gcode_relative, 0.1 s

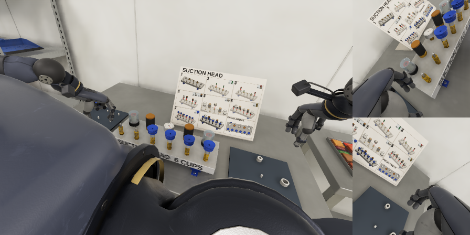R 489 -443 207, 0 0 -100, 100 -2 0, 52, tips 15 13 124, 24 80 126, 6 80 126, -10 40 66, -21 39 60. L 421 209 121, -1 -1 -100, -85 53 1, 49, tips 15 -15 124, 24 -79 126, 6 -78 125, -10 -40 66, -22 -40 59. Base. Camera 20 -189 489, 81 21 -55, 30 -95 8

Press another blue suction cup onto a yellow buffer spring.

T1 G91 G1 X0.1 Y1.2 Z0.0
T2 G91 G1 X-2.9 Y20.8 Z-10.3 A-0.1 B-0.1 C-2.3 S49.1
